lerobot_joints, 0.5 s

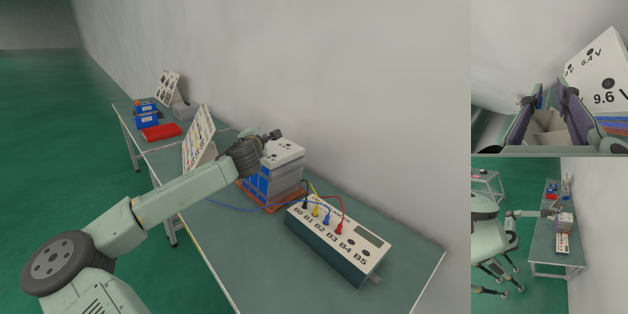R joints -81 89 76 119 149 51 -3, 852 184 279, 98 11 -18, -10 -50 -86, 26. Torso joints 617. Base. Head 21 32. Camera 240 32 569, 79 31 -52, 36 -93 0
{"j1.pos": -80.6, "j2.pos": 89.3, "j3.pos": 75.8, "j4.pos": 119.1, "j5.pos": 148.9, "j6.pos": 50.8, "j7.pos": -3.2, "grip.pos": 22, "t1.pos": 617.1, "forward.pos": 0.0, "left.pos": 0.0, "turn_left.pos": 0.0, "pan.pos": 21.1, "tilt.pos": 31.6}

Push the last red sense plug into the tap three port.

{"j1.pos": -80.6, "j2.pos": 89.2, "j3.pos": 75.8, "j4.pos": 119.0, "j5.pos": 148.9, "j6.pos": 50.7, "j7.pos": -3.1, "grip.pos": 22, "t1.pos": 617.1, "forward.pos": 45.0, "left.pos": 86.2, "turn_left.pos": -7.2, "pan.pos": 21.1, "tilt.pos": 31.6}
